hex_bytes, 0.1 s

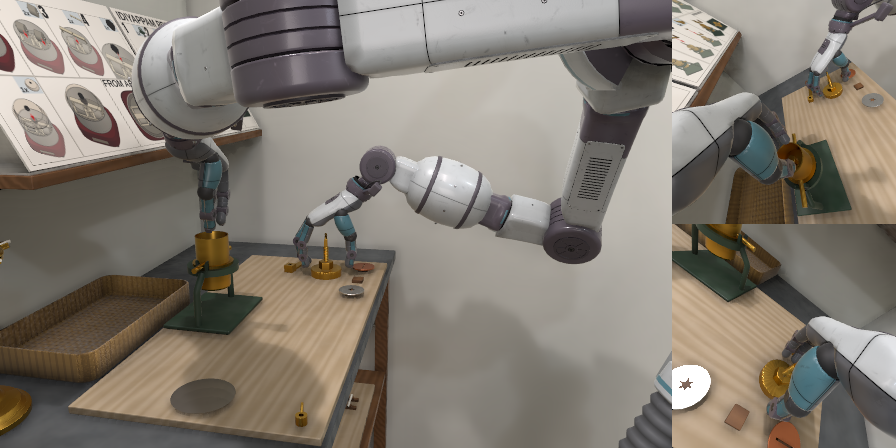R -22 383 1201, 0 100 1, -99 0 13, 80, tips 22 7 153, 30 108 155, 6 108 154. L -229 228 971, 0 100 0, -2 0 -100, 29, tips 21 -33 153, 30 -83 155, 5 -83 154. Base. Camera 433, 0 24 97, 100 0 0

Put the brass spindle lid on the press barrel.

8017FF84C800800800520800800800800800800800800800800800800800800800C10800800800800800800800800800800800800
